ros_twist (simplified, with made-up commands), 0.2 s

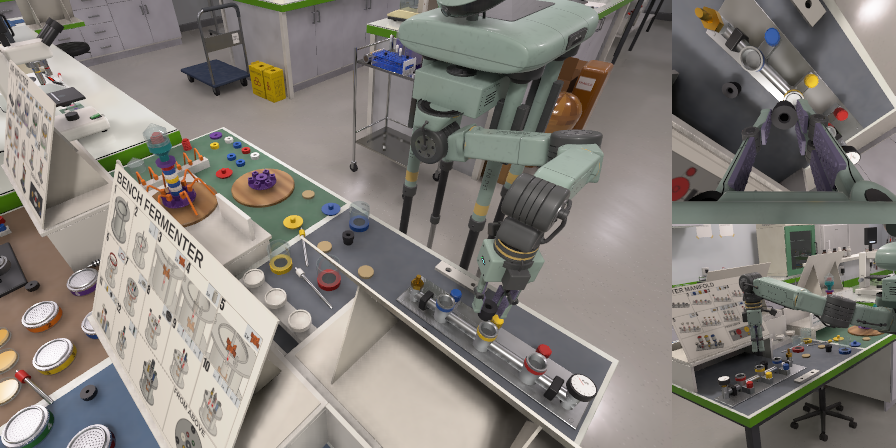R 601 381 148, 0 -1 -100, -70 71 -1, 30. Base. Camera 1098 486 729, -52 -54 -66, -71 70 -2

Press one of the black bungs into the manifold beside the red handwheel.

twist: {linear: {x: -0.027, y: 0.236, z: -0.010}, angular: {x: 0.00, y: 0.00, z: 0.00}}
gripper: {position: 0.021}
cmd_vel: {linear: {x: 0.000, y: 0.000}, angular: {z: 0.00}}
